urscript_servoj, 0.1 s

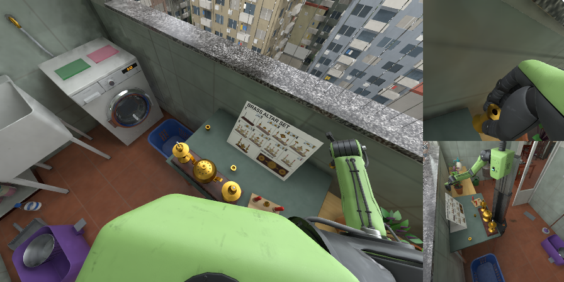R joints 2 42 96 -91 80, 430 -514 270, 0 -10 -100, 20 -98 10, 9, tips 15 33 124, 24 59 125, 6 55 125, -10 43 56. Torso joints 852. Base. Camera 116 12 888, 47 9 -88, 18 -98 0
servoj([0.0359, 0.7318, 1.6800, -1.5868, 1.3893])
rq_move(232)
set_thumb([0.015, 0.033, 0.124])
set_index([0.024, 0.059, 0.125])
set_middle([0.006, 0.055, 0.125])
set_ring([-0.010, 0.043, 0.056])
set_torso([0.852])
set_base([0.000, 0.000, 0.0000])

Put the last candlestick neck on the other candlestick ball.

servoj([-0.0520, 0.7384, 1.8167, -1.5918, 1.3756])
rq_move(255)
set_thumb([0.016, 0.049, 0.119])
set_index([0.022, 0.050, 0.122])
set_middle([0.006, 0.050, 0.123])
set_ring([-0.010, 0.042, 0.056])
set_base([0.000, 0.000, -0.0002])
